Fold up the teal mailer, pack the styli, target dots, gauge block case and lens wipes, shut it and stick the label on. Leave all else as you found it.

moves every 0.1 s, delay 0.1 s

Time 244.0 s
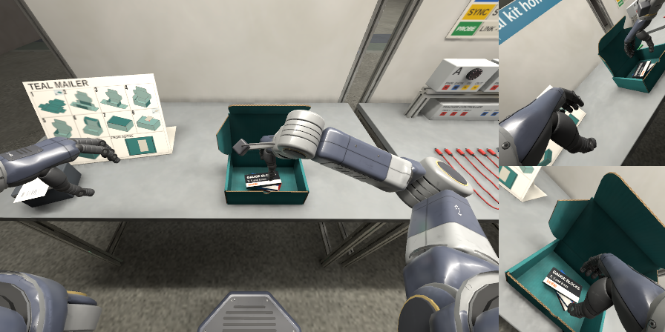C549 R510601335500600501483499598070t515505625i521589626m504589626r488590622l473590609e588578300 L413579310515594531460534415068t515495624i521412625m504411625r488411622l473411609e382604231 E500549

R550478473506495502500
R559483477507494503500e551517440
R562484479508494503500e546523427
R559483481508494502500e533526425
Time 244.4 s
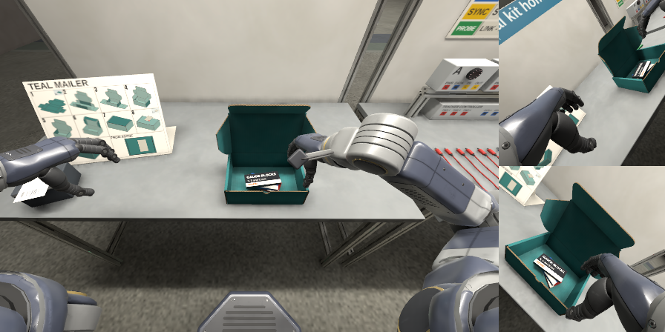C549 R531591324496599511475488596082t515498625i521594626m504595625r488595622l472596607e605580283 L413579310515594531460534415068t515495624i521412625m504411625r488411622l473411609e382603231 E500549

R549476490506496502500e518514446
R539467501503498501500e511495475
R526456515500501500500e508470506
R516448525498504500500e504450525
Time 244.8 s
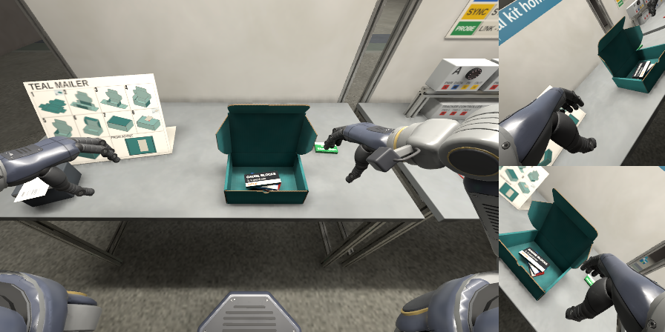C549 R551579323493598519471480594082t515498625i521594626m504595625r488595622l472596607e615586261 L413579310515594531460534415068t515495624i521412625m504411625r488411622l473411609e381603232 E500549

R511444529497506499500
R511445530497506499500
R512452533498506500500
R515464539497507500500
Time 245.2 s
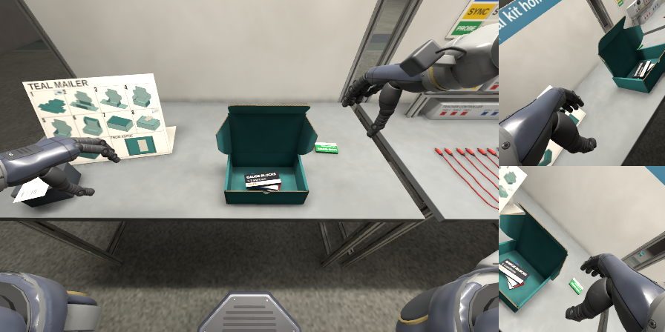C549 R557555335495599514478485596082t515498625i521594626m504595625r488595622l472596607e615564272 L413579310515594531460534415068t515495624i521412625m504411625r488411622l473411609e382603232 E500549

R519479549496509499500e486470520
R521492556496511499500e482480524
R523498560496511499500e477489529
R522502560496511498500e473490530
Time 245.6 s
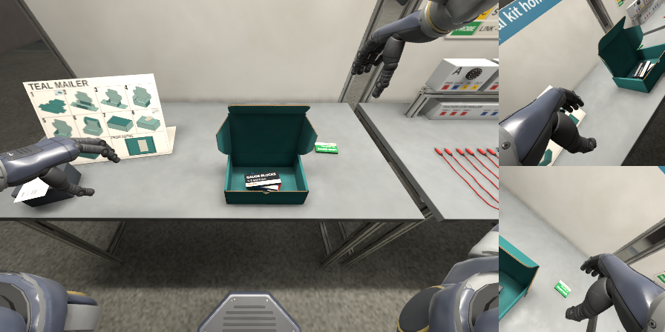C549 R565547358497600508492492599082t515498625i521594626m504595625r488595622l472596607e609551282 L413579310515594531460534415068t515495624i521412625m504411625r488411622l473411609e382604232 E500549

R520510553496510498500
R517520544497509499500
R513537529499506499500
R508554516500503499500
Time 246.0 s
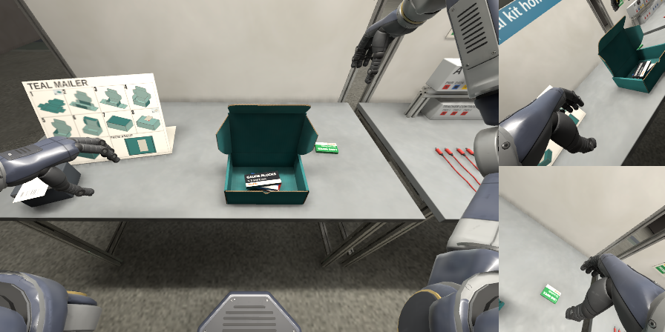C549 R573553379499600501505499600082t515498625i521594626m504595625r488595622l472596607e598547293 L413579310515594531460534415068t515495624i521412625m504411625r488411622l473411609e382603231 E500549

R506563509501502499500e510537496
R504564507
R502564506500501500500
R502564506499502500500
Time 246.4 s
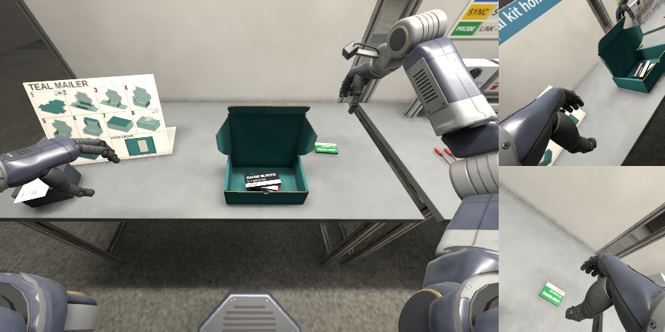C549 R575581384500600501507499600082t515498625i521594626m504595625r488595622l472596607e600563293 L413579310515594531460534415068t515495624i521412625m504411625r488411622l473411609e382604231 E500549

R502563506e500534493
R502563505500501500500e499531493
R502563503e497531493
R502560501e495530493
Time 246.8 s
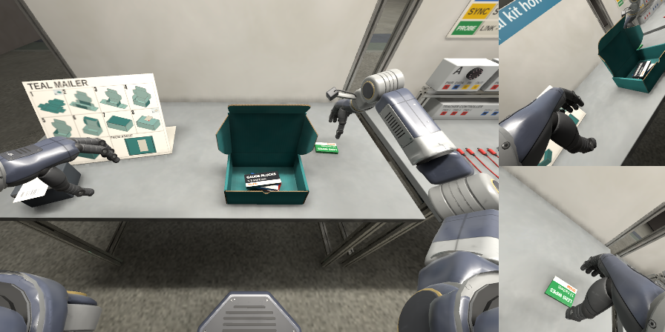C549 R576608387500600500509500600082t515498625i521594626m504595625r488595622l472596607e600577290 L413579310515594531460534415068t515495624i521412625m504411625r488411622l473411609e382603231 E500549

R501544500e496522494
R500524499
R500509499
hold
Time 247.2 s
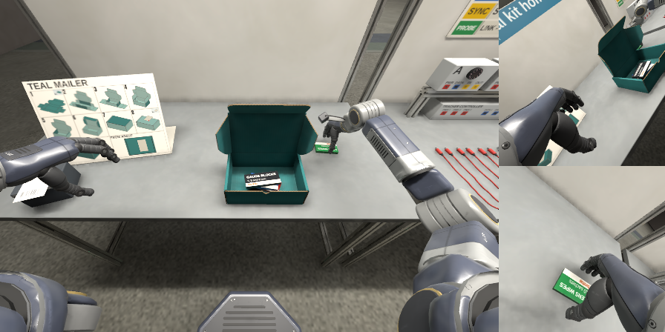C549 R576625387500600500509500600082t515498625i521594626m504595625r488595622l472596607e599587287 L413579310515594531460534415068t515495624i521412625m504411625r488411622l473411609e381603231 E500549

hold
R502508502500502500500t500503500i500497500m500497500r500497500l500498501
R504516505500504500500t500504500i500498500m500499500r500495500l500495502
R503518503t500502500i500498500m500497500r500497500l500497501
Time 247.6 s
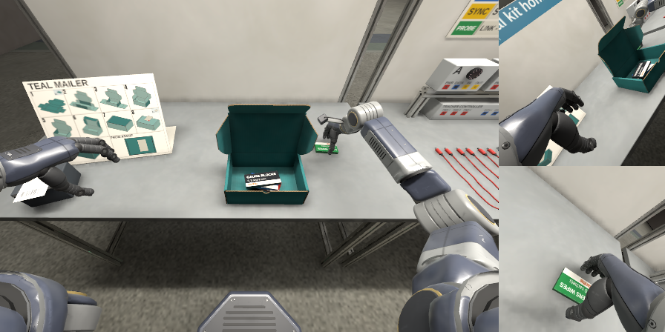C549 R577628388500600500512500599078t515500625i521593626m504594625r488593622l472595607e598588287 L413579310515594531460534415068t515495624i521412625m504411625r488411622l473411609e381603231 E500549

R501513500t500504500i500496500m500495500r500497500l500497501
R500507499t500507500m500498500
Rt500502500i500498500m500498500
Rt500506500i500497500m500497500
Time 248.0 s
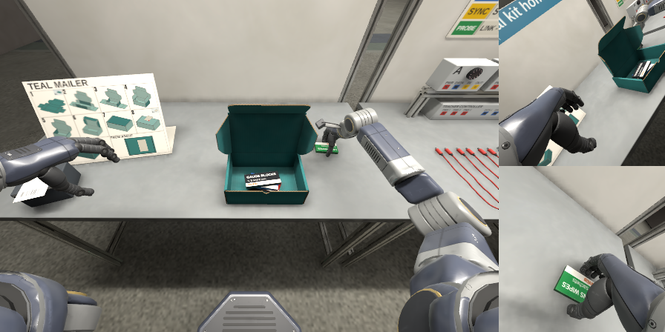C549 R577632389500600501513499599070t515505625i521589626m504591625r488590622l473591608e597590287 L413579310515594531460534415068t515495624i521412625m504411625r488411622l473411609e381603231 E500549

Rt500514500i500492500m500494500
Rt501522499i500489500m500492500r500494500l500495501
Rt501523497i500489499m500492499r500492500l500492501
Rt501521496i500488499m500490499r500489500l500489500
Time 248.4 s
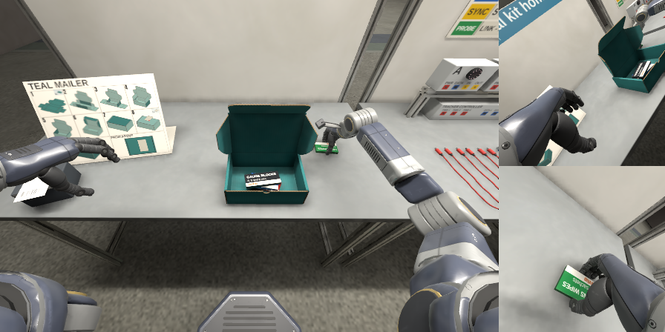C549 R577632389500600500513500599052t515516625i521582626m504584625r488586622l473588609e597590288 L413579310515594531460534415068t515495624i521412625m504411625r488411622l473411609e382603232 E500549

Rt501520496i500485498m500490499r500491500l500491500
Ri500484498r500497500
Rt501521496i500486498l500497500
Rr500498500
R500501498
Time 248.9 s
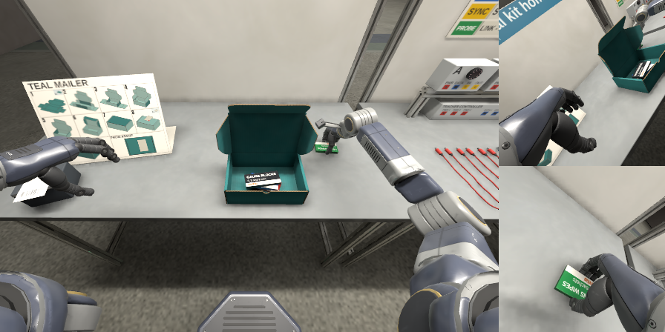C549 R577632389500600500513500599049t516516624i521580625m504581625r488582622l473576609e597590288 L413579310515594531460534415068t515495624i521412625m504411625r488411622l473411609e381603231 E500549

hold
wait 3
R500476498
R500453496e507478504
R500446487502498500500e513478498
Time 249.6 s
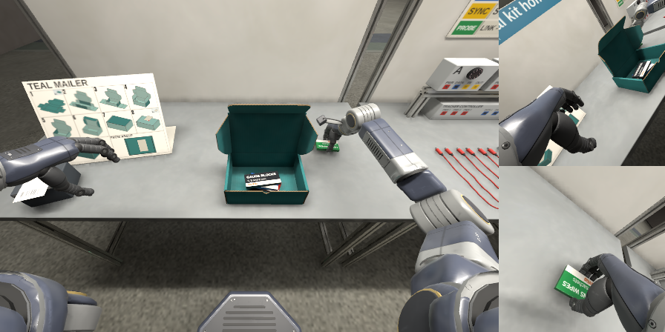C549 R577625388500600500513500599050t516516625i521580625m504581625r488581622l473576609e597589288 L413579310515594531460534415068t515495624i521412625m504411625r488411622l473411609e381603231 E500549

R500454475503496501500e518488486
R502464462504493501500e522501473
R502472451506490501500e524509462
R502477445506489501500t500522495r500498499e522513456
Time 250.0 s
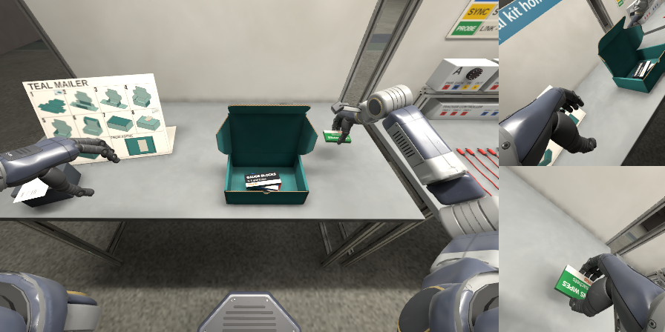C549 R577607376499600506505494600050t516516625i521580625m504581625r488581622l473576609e605584281 L413579310515594531460534415068t515495624i521412625m504411625r488411622l473411609e382603231 E500549

R501477444506489501500e518514454
R501477443506488502500e514514453
R501477443506488502500e510513453
R501477444506488501500e506512454
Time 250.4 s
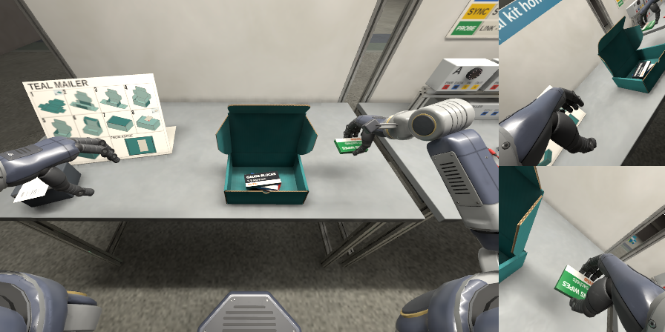C549 R578597353496599516488484598049t516516624i521580625m504581625r488582621l473576609e613590261 L413579310515594531460534415068t515495624i521412625m504411625r488411622l473411609e381603231 E500549

R501478444506488501500e502513455
R501478444506489502500e498513457
R501477444506489502500e495513459
R499478447506488501500e492514465
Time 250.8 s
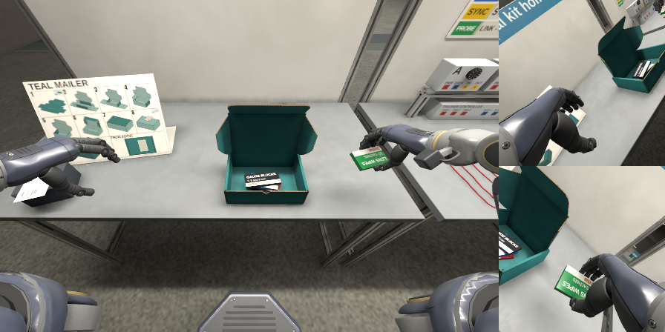C549 R578588329491596525473474593049t516516624i521580625m504581625r488582621l473576609e614596241 L413579310515594531460534415068t515495624i521412625m504411625r488411622l473411609e381603232 E500549

R494482453506489501500e487519481
R481490470502494501500e492512498
R468499488497499500500t499522496e503495510
R456507504493503498500
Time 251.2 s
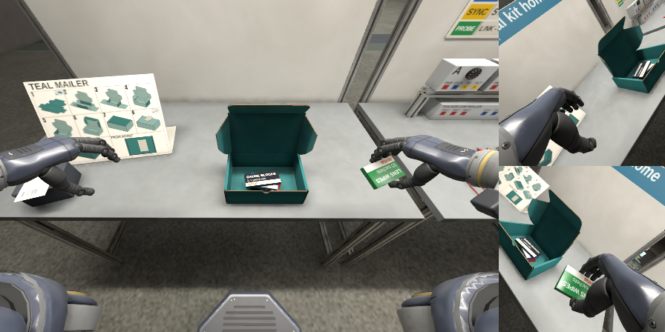C549 R572581313488595530463468587049t516516624i521580625m504581625r488582621l473576609e610602233 L413579310515594531460534415068t515495624i521412625m504411625r488411622l473411609e381603232 E500549

R448512513492505498500
R445513517492506498500
R445513518493506498500
R445513517493506498500e495460571
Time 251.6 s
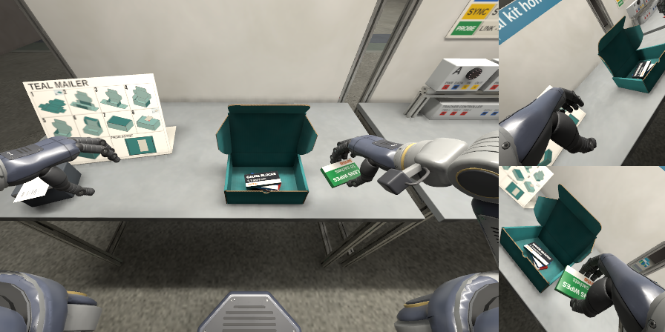C549 R550587319493598518469480593050t514516624i521579625m504581625r488582621l473576609e615591249 L413579310515594531460534415068t515495624i521412625m504411625r488411622l473411609e381603232 E500549

R445513516493506498500e483458573
R445513517493506498500e469466573
R446513518493506498500e458476567
R449514519493506498500e453484556
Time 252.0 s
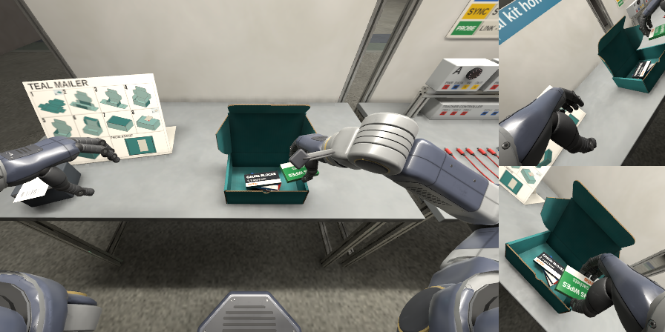C549 R526593326498600507477492597050t514516624i521579625m504581625r488582621l473576609e608575281 L413579310515594531460534415068t515495624i521412625m504411625r488411622l473411609e381603232 E500549

R454517521494506498500
R468525527
R484533531499501500500t502522496r501498500
R495543524500500501500
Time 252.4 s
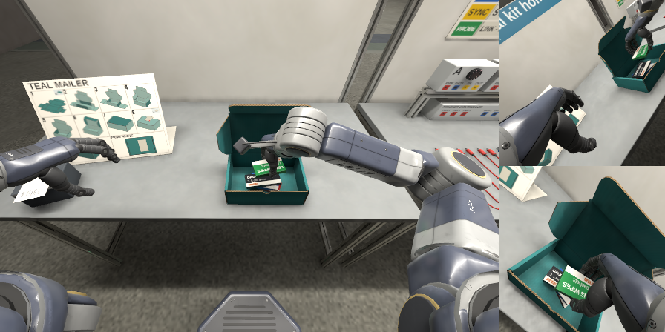C549 R509603337501600500483500599050t514516624i521579625m504581625r488582621l473576609e590571300 L413579310515594531460534415068t515495624i521412625m504411625r488411622l473411609e382603231 E500549

R500548513
R502540504
R502526499
R501512499
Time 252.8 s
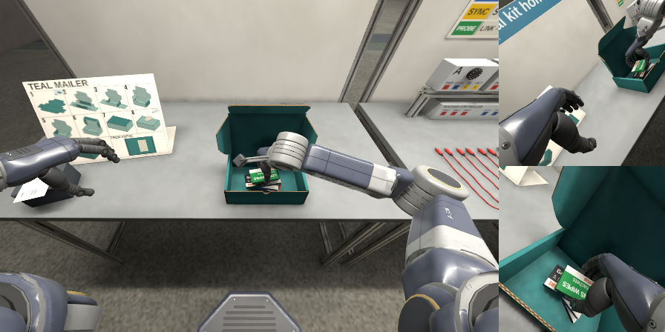C549 R508621342500600500483501599050t515516624i521580625m504581625r488582621l473576609e588582298 L413579310515594531460534415068t515495624i521412625m504411625r488411622l473411609e382603231 E500549

R501503499
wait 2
Rt501517497i499490499m500495499
Rt500506500i500497500m500498500r500499500
Rt500499500i500501500m500501500r500501500l500501500
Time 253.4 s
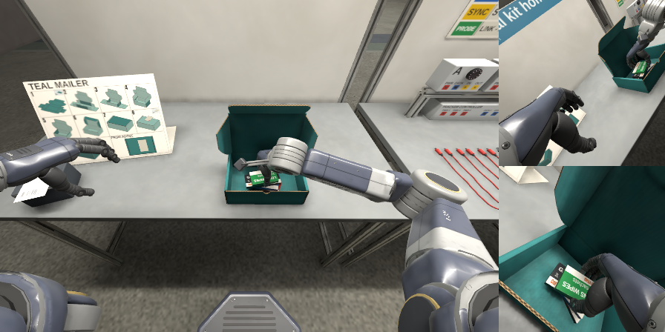C549 R508623342500600500483500599051t515514625i521580625m504581625r488582621l473576609e589584298 L413579310515594531460534415068t515495624i521412625m504411625r488411622l473411609e382604231 E500549

Rt500498500i500502500m500502500r500503500l500503500
Rt500497500i500503500m500503500r500504500l500504500
Rt500497500i500504500m500504500r500505500l500505500
Rt500492500i500507500m500507500r500506500l500509500
Rt500494500i500504500m500504500r500502500
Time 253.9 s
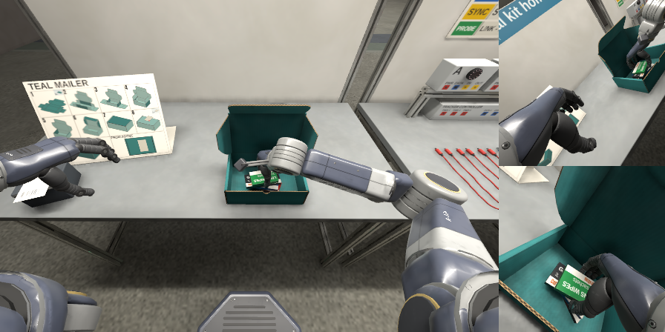C549 R508623342500600500483500599059t515511625i521584625m504585625r488587621l473581609e589584297 L413579310515594531460534415068t515495624i521412625m504411625r488411622l473411609e382603231 E500549

Ri500502500
Rr499499500
Rl500501500
hold
Rl500501500
Rl500502500
hold
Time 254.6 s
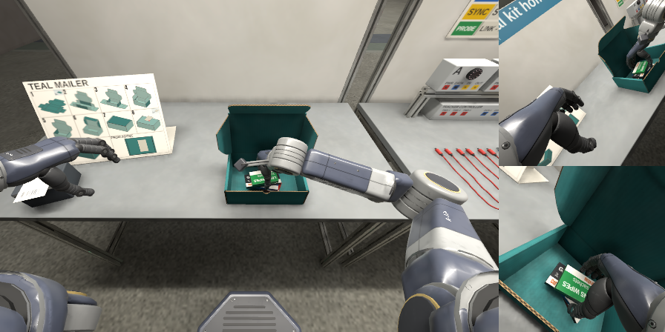C549 R508623342500600500483500599068t515506625i521588625m504588625r487588621l473589609e589584297 L413579310515594531460534415068t515495624i521412625m504411625r488411622l473411609e382603231 E500549

R501499499
hold
hold
hold
R500473498 L517500517495504498500t500495500i500505500m500505500r500505500l500503500
